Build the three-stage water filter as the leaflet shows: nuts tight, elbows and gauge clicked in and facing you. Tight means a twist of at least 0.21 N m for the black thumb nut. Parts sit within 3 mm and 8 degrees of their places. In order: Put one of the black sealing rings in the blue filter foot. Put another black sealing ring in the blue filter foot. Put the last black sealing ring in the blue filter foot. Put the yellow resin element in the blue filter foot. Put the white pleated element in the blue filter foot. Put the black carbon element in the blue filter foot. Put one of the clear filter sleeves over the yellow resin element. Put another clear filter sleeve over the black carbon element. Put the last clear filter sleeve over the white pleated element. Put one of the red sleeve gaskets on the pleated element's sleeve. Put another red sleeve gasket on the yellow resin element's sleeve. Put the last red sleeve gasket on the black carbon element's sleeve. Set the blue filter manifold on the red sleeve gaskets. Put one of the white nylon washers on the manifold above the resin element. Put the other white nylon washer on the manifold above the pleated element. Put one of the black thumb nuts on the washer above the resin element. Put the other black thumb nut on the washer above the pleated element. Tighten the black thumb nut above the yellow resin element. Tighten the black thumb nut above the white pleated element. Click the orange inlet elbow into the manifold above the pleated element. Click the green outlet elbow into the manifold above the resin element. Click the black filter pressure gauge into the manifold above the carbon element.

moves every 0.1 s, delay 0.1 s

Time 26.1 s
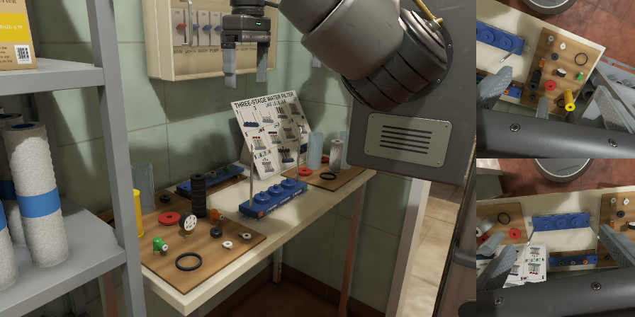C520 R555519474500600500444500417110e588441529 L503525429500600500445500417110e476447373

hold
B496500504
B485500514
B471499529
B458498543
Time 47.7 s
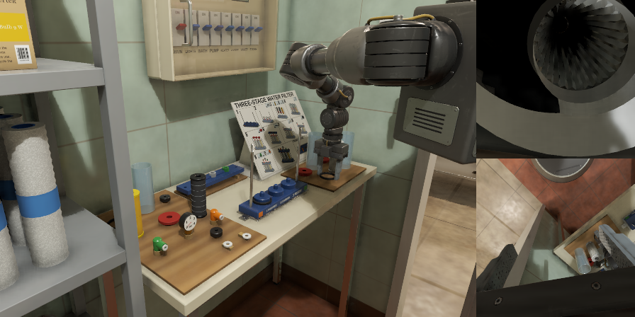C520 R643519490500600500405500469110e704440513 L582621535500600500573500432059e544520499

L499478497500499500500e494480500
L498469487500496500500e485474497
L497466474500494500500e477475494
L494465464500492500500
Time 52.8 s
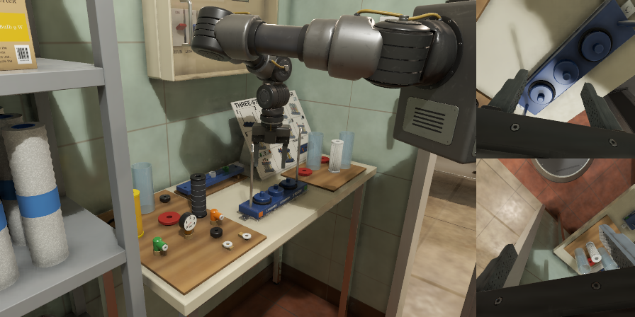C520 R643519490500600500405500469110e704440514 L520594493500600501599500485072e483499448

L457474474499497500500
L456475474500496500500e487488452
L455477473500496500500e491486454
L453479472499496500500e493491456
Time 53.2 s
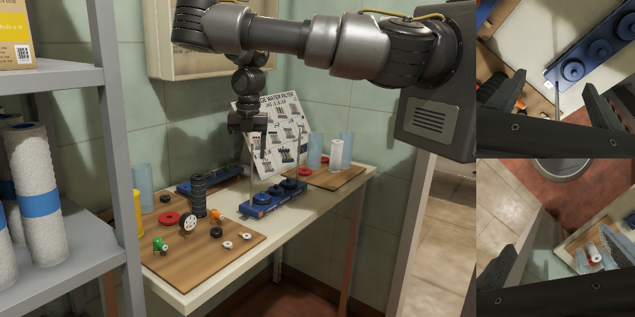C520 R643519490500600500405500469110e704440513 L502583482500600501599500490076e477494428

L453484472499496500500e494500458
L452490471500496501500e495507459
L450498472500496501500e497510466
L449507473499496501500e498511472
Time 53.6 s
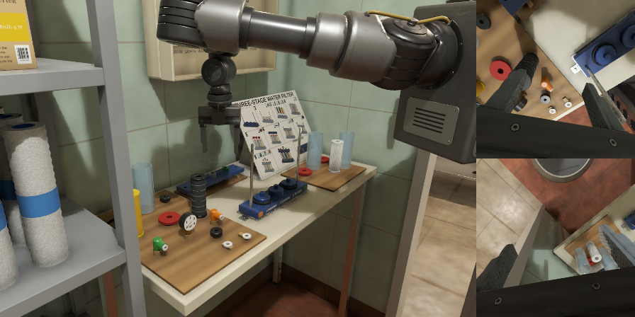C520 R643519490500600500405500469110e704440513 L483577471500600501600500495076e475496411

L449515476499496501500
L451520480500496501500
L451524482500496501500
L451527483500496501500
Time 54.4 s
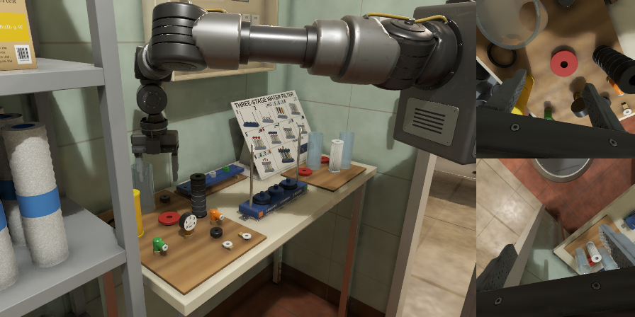C520 R643519490500600500405500469110e704441513 L443595455501600500600499506076e474504410

L454530487500496501500e502524531
L460529489500497501500e503527536
L468523492500498501500
L480515496
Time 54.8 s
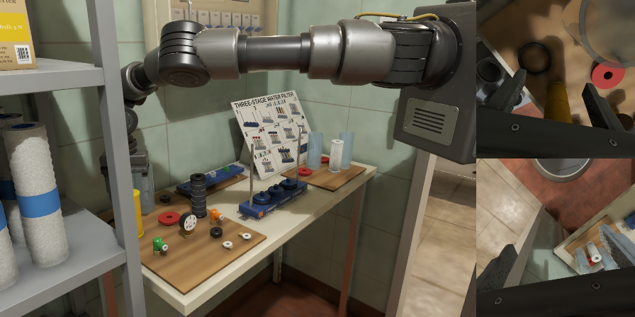C520 R643519490500600500405500469110e704441513 L425606450501600500599499511076e475514423

L490507499500499501500
hold
hold
hold
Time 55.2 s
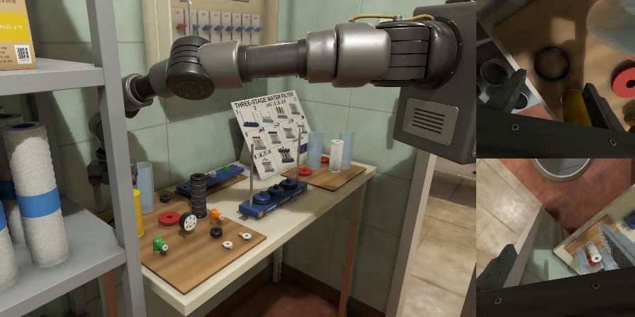C520 R643519490500600500405500469110e704441513 L421609449501600500599499512076e476517427

hold
hold
hold
L498514502
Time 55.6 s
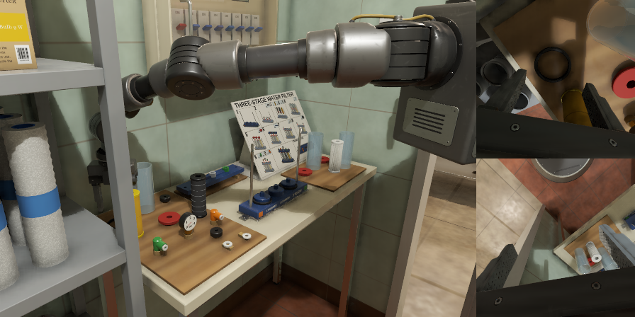C520 R643519490500600500405500469110e704441513 L421609449501600500599499512076e476517427

L496528503
L496533504
L497526503
L499514501
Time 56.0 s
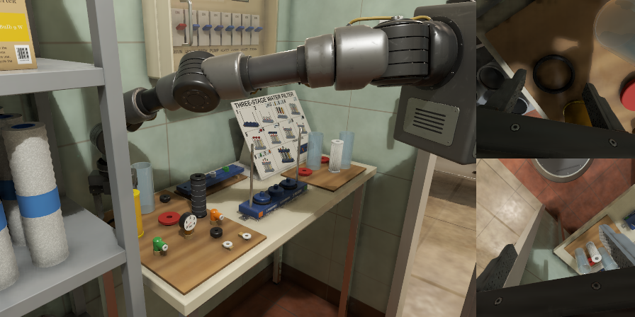C520 R643519491500600500405500469110e704441513 L420619451501600500599499512076e480529435

hold
hold
L500500500500500501476
hold
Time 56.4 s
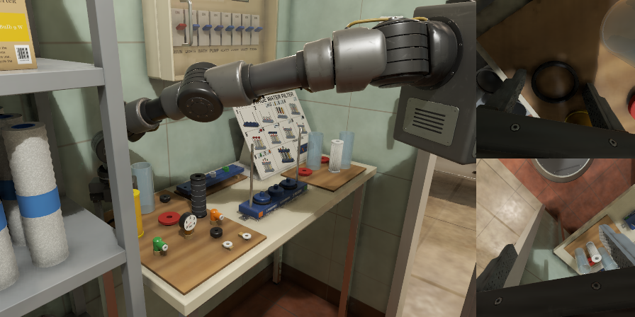C520 R644519490500600500405500469110e704441513 L420621450500600500599500512076e480530435

hold
hold
hold
hold
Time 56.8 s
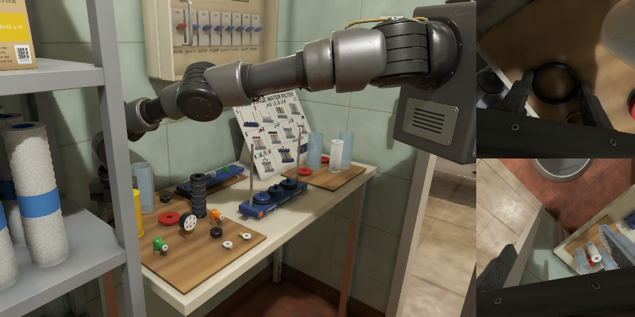C520 R643519490500600500405500469110e704441513 L420622451500600500599500512057e480530435

hold
hold
L500488500
L502475500
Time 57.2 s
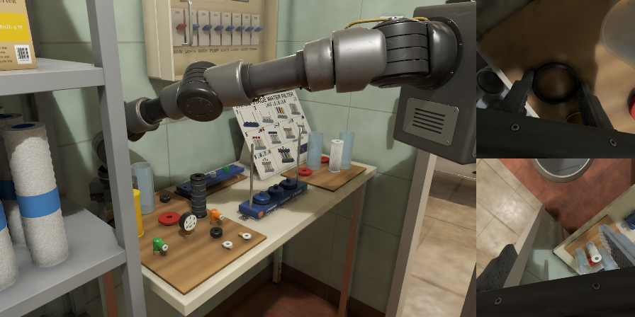C520 R643519491500600500405500469110e704441513 L420620451500600500599500512057e480529435

L512463503500501500500
L525458506500502499500
L535457509500502499500
L541460511500502499500
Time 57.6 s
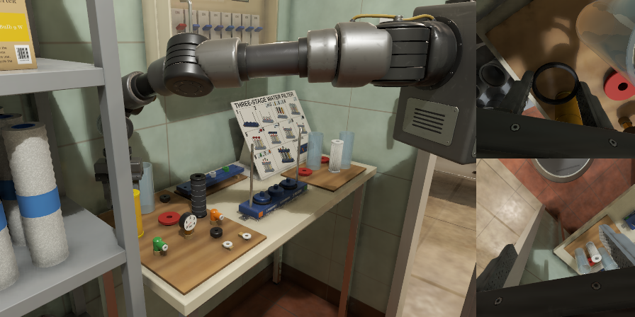C520 R643519490500600500405500469110e704441513 L428604453500600500599500510057e474512419

L544464513500502500500
L547466514500502499500
L548469515499502499500
L549471516499502499500e501488491
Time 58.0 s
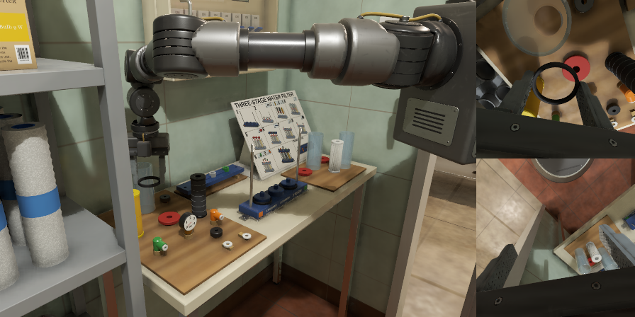C520 R643519490500600500405500469110e704441513 L446590458499600501600501507057e474506406

L550473516500502499500e501486496
L551475517500502499500e501484501
L552479518e501484509
L552482520499501499500e501484515
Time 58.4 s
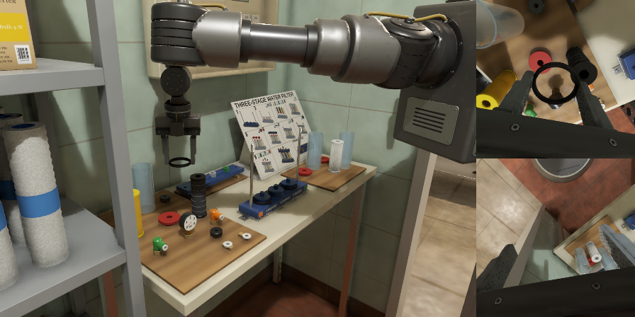C520 R643519490500600500405500469110e704440513 L466580465499600501600501504057e474500406

L554486521499502498500e502481521
L554491522e503480526
L554498522500502499500e504484531
L555504523500502499500e505487536
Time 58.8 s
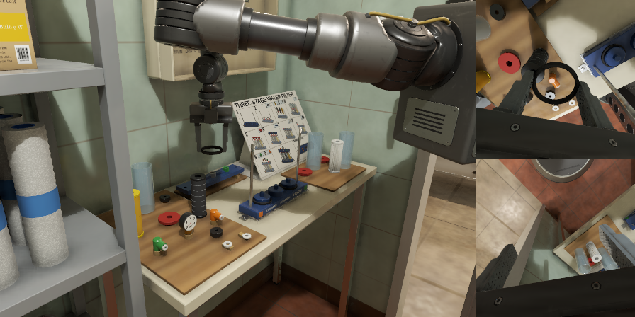C520 R643519490500600500405500469110e704440513 L487576473499600501600501502057e475493416

L554512523500502499500
L553519522499502499500
L550525522
L548530521500502499500
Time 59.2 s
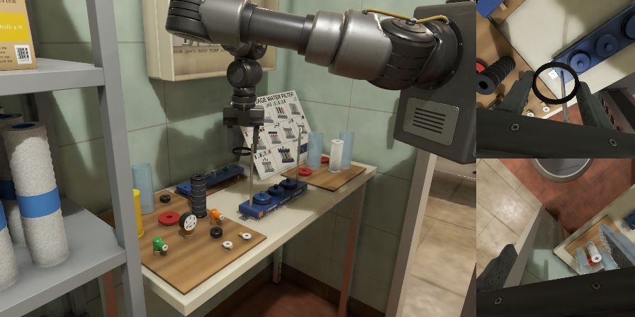C520 R643519490500600500405500469110e704440513 L508582482499600500600501499057e479491434

L544536519
L540539517500502499500
L535544515500502499500
L530547512
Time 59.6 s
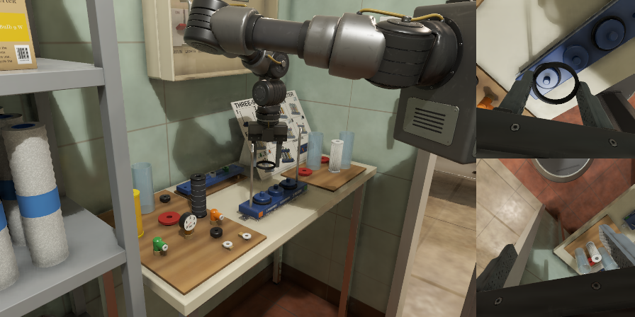C520 R643519490500600500405500469110e704440513 L524598489499600500600501496057e485500453

L519543508
L510534504500501500500
L503519500
L501507499
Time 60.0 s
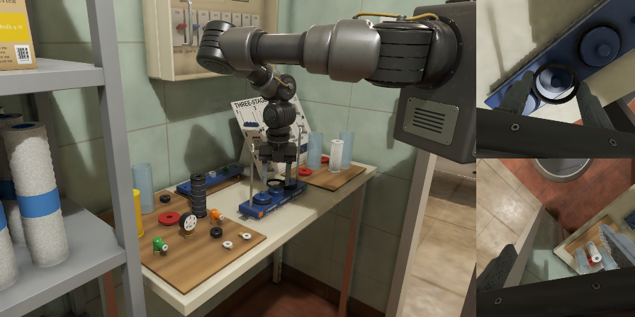C520 R643519491500600500405500469110e704440513 L529612491499600500600501494057e489509460

hold
hold
hold
L500503500501500499500
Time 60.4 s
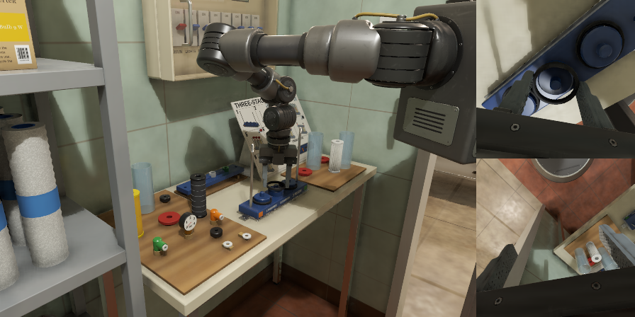C520 R643519490500600500405500469110e704440513 L530612491499600500600501494057e489510460

L500505500
L500508499
L500509500
L500511500
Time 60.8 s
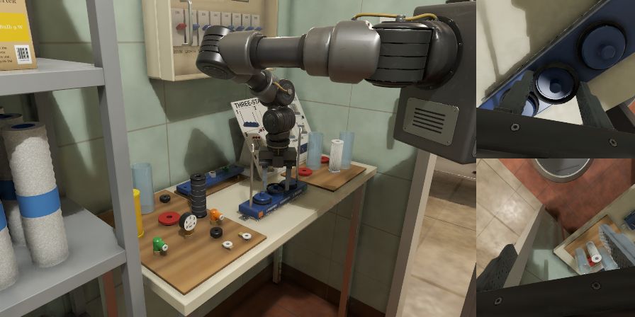C520 R643519490500600500405500469110e704440513 L530614491500600501600500494057e489512459

L501511500
hold
L500502500
hold
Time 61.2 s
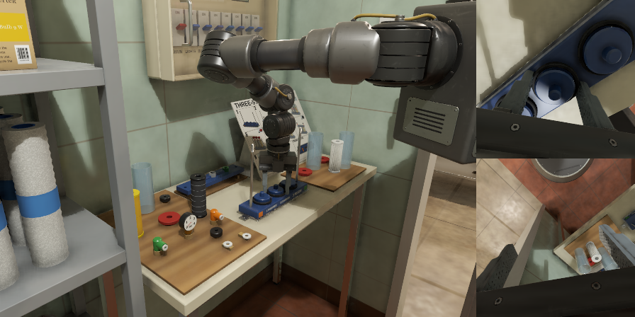C520 R643519490500600500405500469110e704440513 L530617491500600501600500494057e489514460

hold
hold
L500501500500500500515
hold
hold
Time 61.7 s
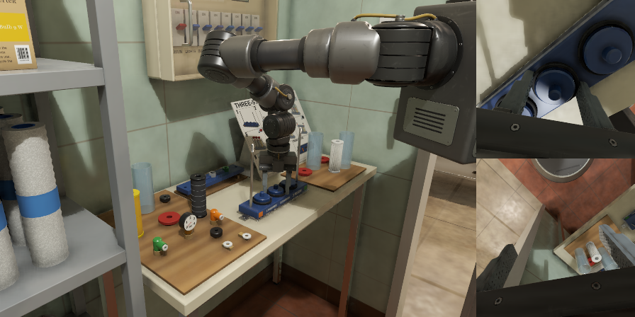C520 R643519490500600500405500469110e704440513 L530617491500600501600500494071e489514460

hold
L500495500
L499484500
L493472501499503500500
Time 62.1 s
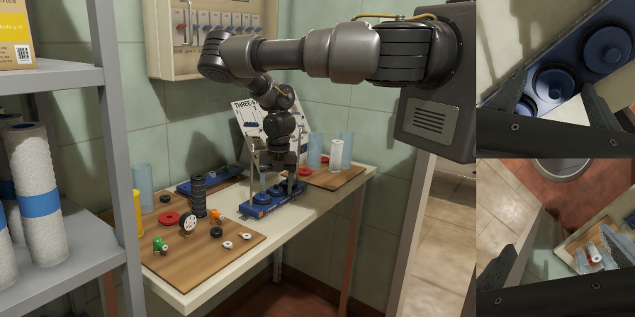C520 R643519491500600500405500469110e704440513 L530615491500600501600500494072e489512460

L484464503497507500500
L473459503496510500500e493468486
L465458502495511501500e493467484
L460460497495512501492e493471481
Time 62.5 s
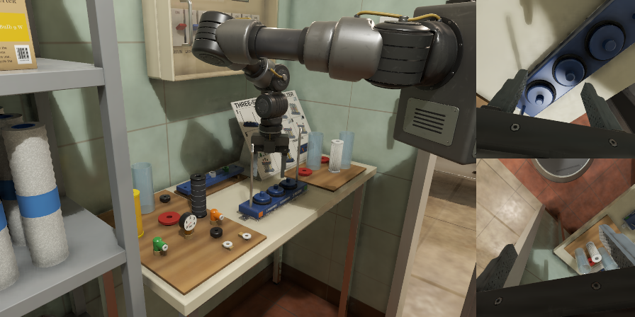C520 R644519490500600500405500469110e704441513 L520599492499600496598500482072e486500454

L457462491495512501500e492474477
L455470482495512501500
L455478472495512502500
L457487462495512502500
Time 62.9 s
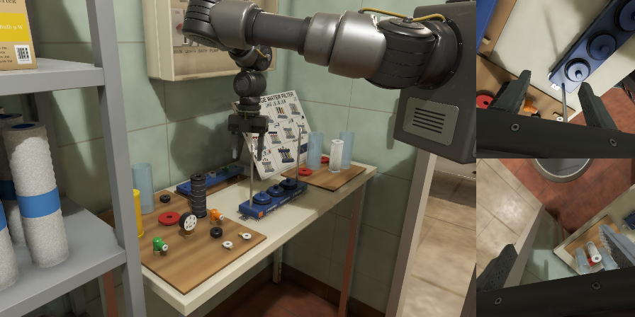C520 R643519491500600500405500469110e704440513 L502586486497599490594499466064e482492442

L460495457495512503500
L462501454495512503500
L462504454495512503500
L461506456495512503500e492506461
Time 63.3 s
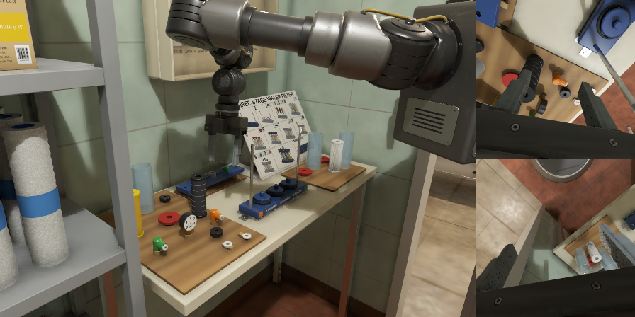C520 R643519490500600500405500469110e704441513 L486586468491598485587500450064e477494426

L459505459496512503500e495506464
L455504462496512504500e496506465
L452501466496512504500e498505470
L448499470496512504500e499504474
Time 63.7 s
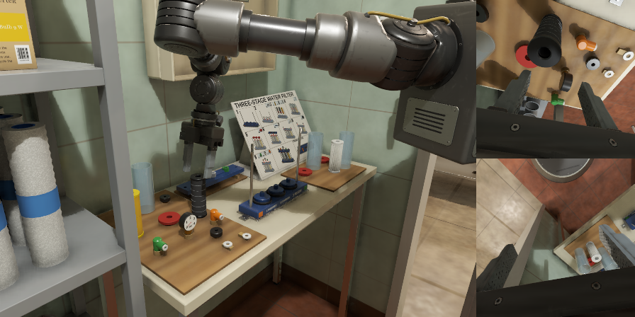C520 R643519490500600500405500469110e704440513 L467587452484597481577500436064e475496411

L446497474496512504500e500503480
L446496477496512504500
L447495481497511505500
L455495485497509504500
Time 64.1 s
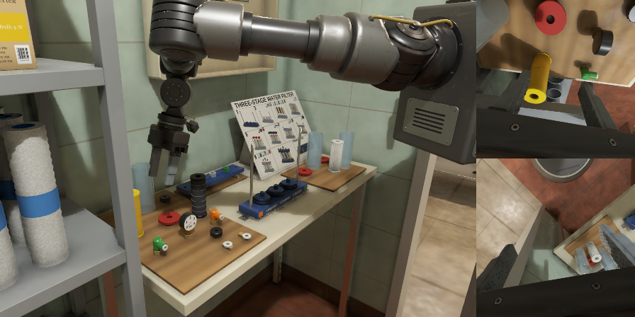C520 R643519490500600500405500469110e704441513 L446586442477595480565500424064e474499403

L469497490498507503500
L483498495
L493498499
hold
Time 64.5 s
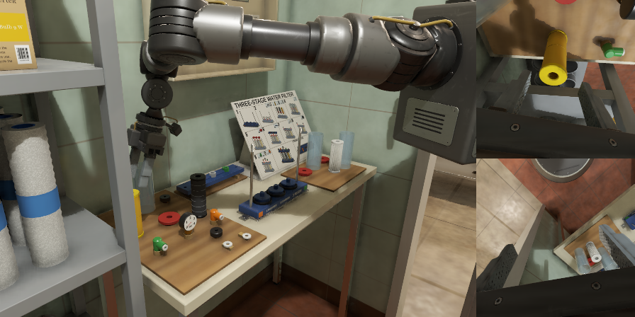C520 R643519490500600500405500469110e704441513 L437585439474594480560500420064e474499401

L500499501500500501500
hold
L499502500
L497510498e499508500
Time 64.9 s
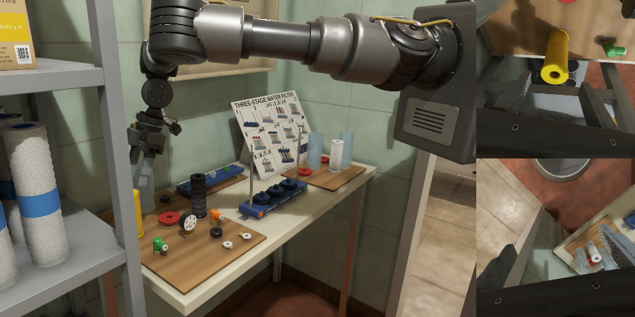C520 R643519490500600500405500469110e704441513 L437585440473594480560500420064e474499402

L495518496e499512499
L494522495e499512500
L493520496e499510501
L494518496
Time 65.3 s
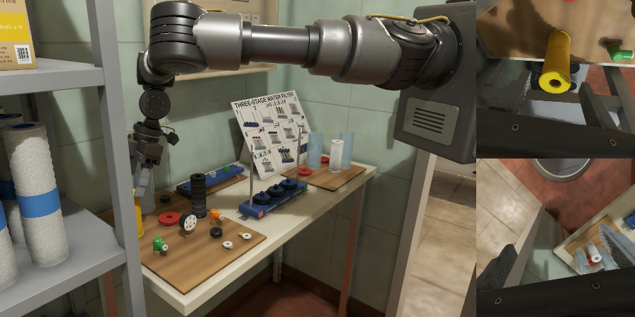C520 R643519490500600500405500469110e704440513 L434593438473594479560500420064e474504402

L496515497
L498509499
hold
hold
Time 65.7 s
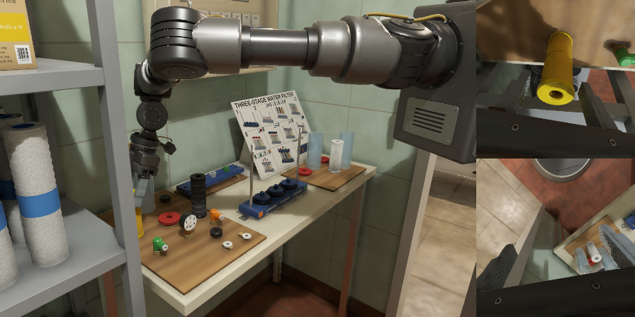C520 R643519490500600500405500469110e704440513 L433597437473594480560500420064e474505403

L501499499500500500471
hold
L500500500
hold
hold
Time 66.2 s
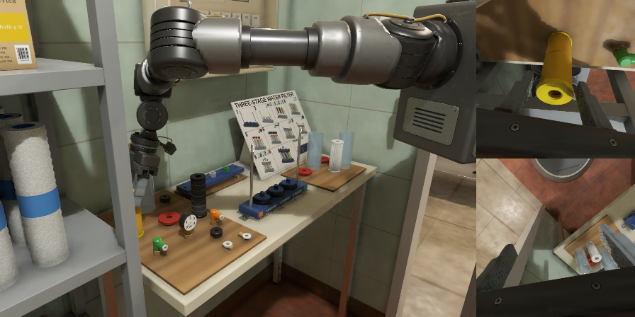C520 R643519490500600500405500469110e704440513 L433597437473594480560500420043e474505403

hold
hold
L500500500500500500491
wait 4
L501490501500501500500
L503481503500503500500
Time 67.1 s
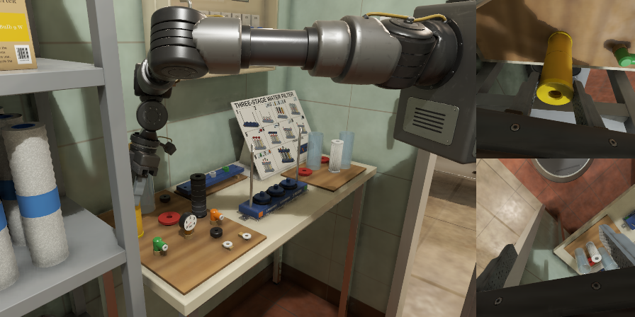C520 R643519490500600500405500469110e704440513 L433596437473594479560500420043e474505402

L511473513500507500500
L520471522500510500500
L527470532500514500500e501483509
L530472536500515500500e501476516
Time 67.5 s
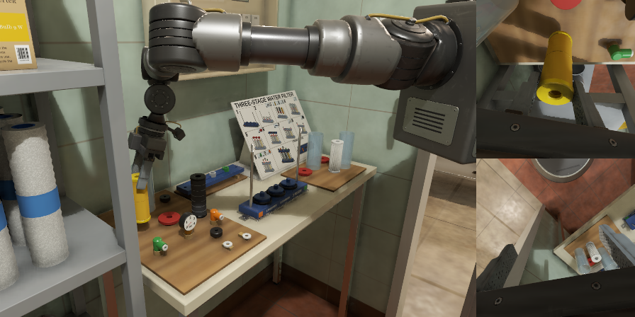C520 R643519490500600500405500469110e704441513 L440586445470594484548500413043e474501402

L532472538500516500500e502472521
L532474539500516500500e503473524
L531476540500516500500
L531478542500516500500
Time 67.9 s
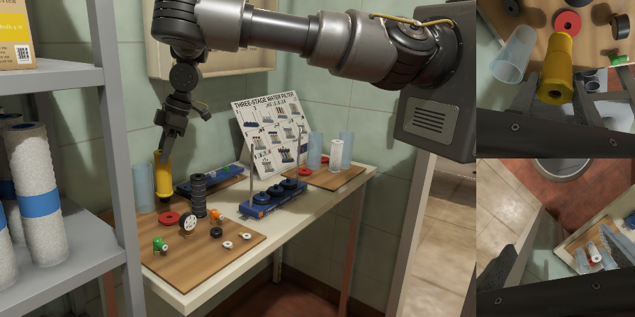C520 R643519490500600500405500469110e704440513 L453575461467594491528500404043e475491411

L531482544500516500500
L532488545500516499500
L536494543500516499500
L540500539500516500500e510488536
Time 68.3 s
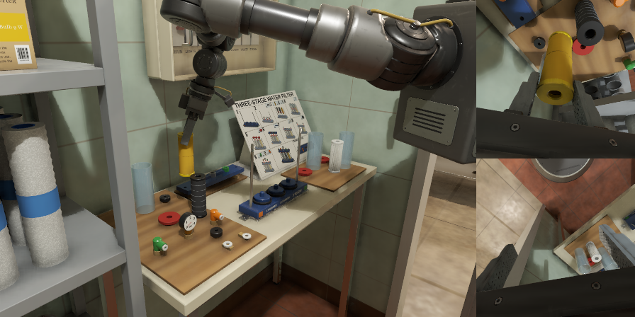C520 R643519490500600500405500469110e704440513 L466570479466594498505500400043e479484425

L544505532500516500500e511489534
L548507527500516500500e511492532
L551507522500516499500e512494531
L553507519500516499500e513495532
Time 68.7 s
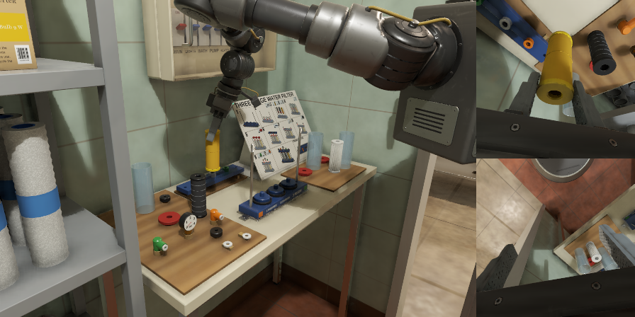C520 R643519490500600500405500469110e704441513 L486572490466594506482500402043e484481439

L553506518500516499500e515495533
L554506517500516500500e518496536
L554507515500516500500e520498537
L554507515500516500500e523497538
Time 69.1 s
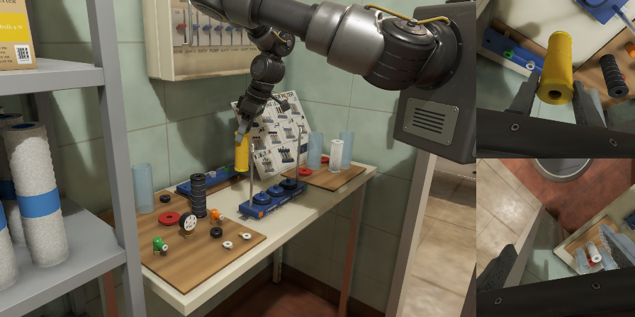C520 R643519490500600500405500469110e704441513 L508575497468594513461500408043e491479454

L554507514500516499500e526498538
L554507514500516499500e529498538
L553509513500516500500
L550511511500515500500
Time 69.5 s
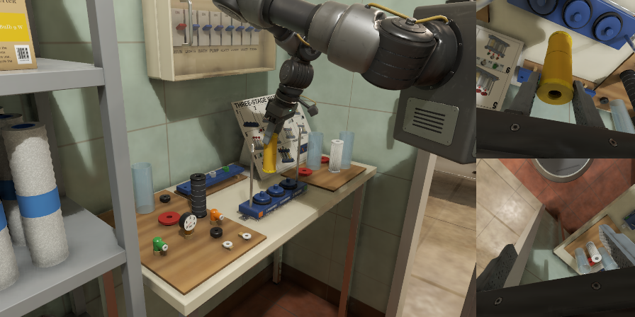C520 R643519490500600500405500469110e704440513 L529579502472594520441500419043e503479470

L537513508500511500500
L523512505500507499500
L509508502500504499500
L502503500
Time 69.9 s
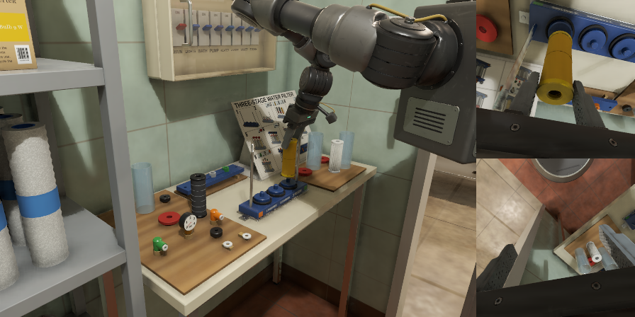C520 R644519491500600500405500469110e704440513 L541583505475594523432500427043e510482478

hold
hold
hold
L501501500
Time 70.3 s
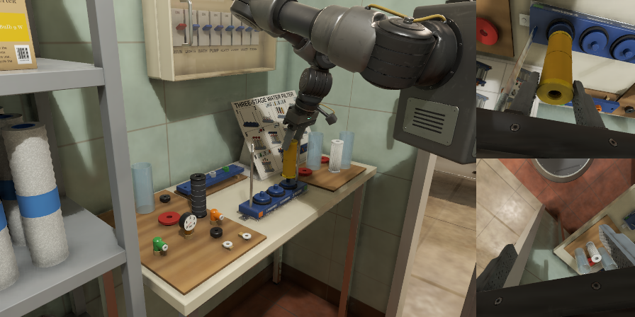C520 R643519490500600500405500469110e704440513 L541583505476594523431500427043e510483478

L500503500501500501500
L500506500
L500509500
L500511500
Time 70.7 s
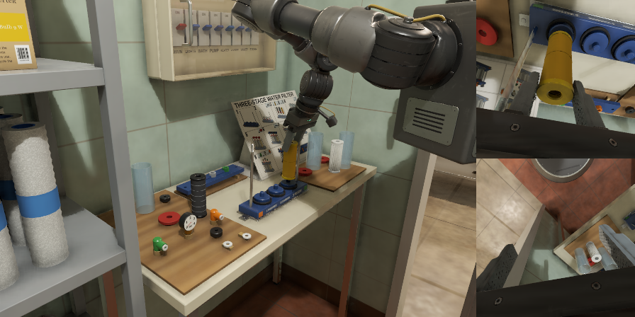C520 R643519490500600500405500469110e704440513 L541586505475594524431500427043e511485479

L500510500
L500506500
hold
hold
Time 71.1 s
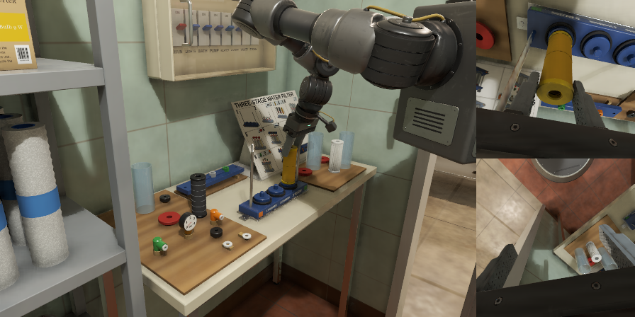C520 R643519490500600500405500469110e704440513 L540589505475594524431500427043e511487480

L500500500500500500515
L500500500500500500513
hold
hold
L501498499
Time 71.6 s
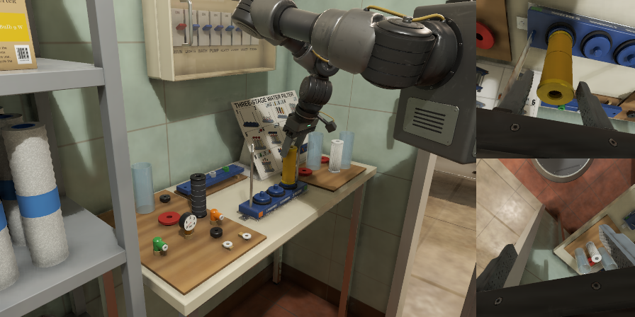C520 R643519490500600500405500469110e704440513 L540589505475594524431500427056e511487480

L503490497
L506481495
L511478493499497499500
L518482491498494498500e516479505
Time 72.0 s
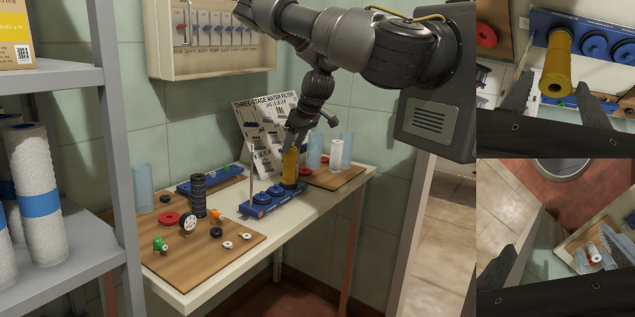C520 R643519490500600500405500469110e704440513 L543583503475594523432500426056e512482480

L531492494497489497500
L544502499496485495508
L548508513496483494500
L544509527496482494500
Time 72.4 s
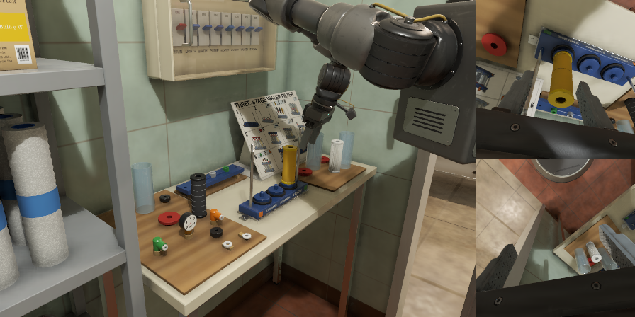C520 R644519490500600500405500469110e704440513 L558582503477596514447500415064e525480488

L538509537497482493500
L533507543497482493500
L529505546498482493500
L527503547499482493500e525511512
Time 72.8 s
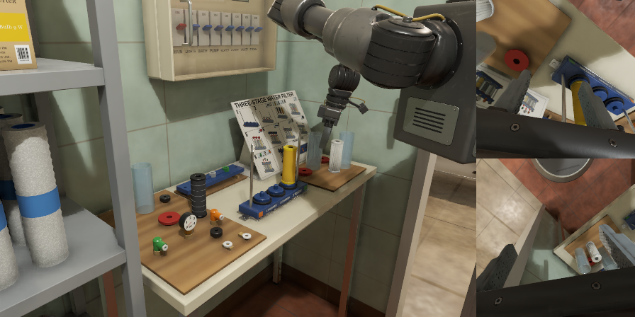C520 R643519490500600500405500469110e704440513 L572585519484599504471499404064e537486495

L527502548499482492500e527512512
L528500549500482492500e530513512
L528499546500482493500e532513511
L528498543501483493500
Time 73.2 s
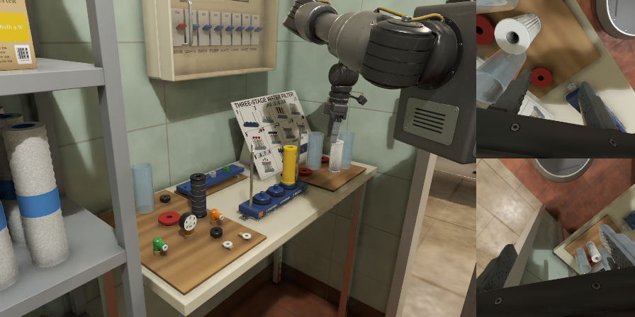C520 R643519490500600500405500469110e704440513 L584585539494600499497499400064e549491499

L524497535501486494500
L518497525501490496500
L509498512
hold
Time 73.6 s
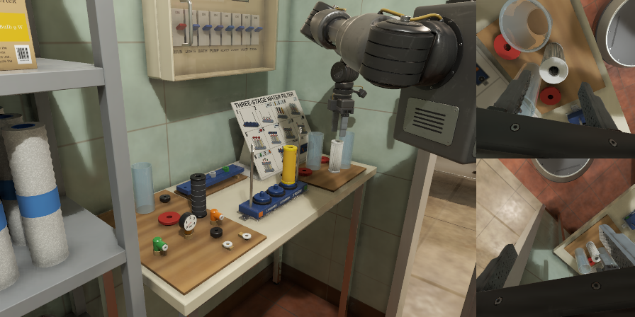C520 R644519491500600500405500469110e704440513 L592584549500600499512499401064e559494502

L499500500501500500500
hold
hold
L500510500
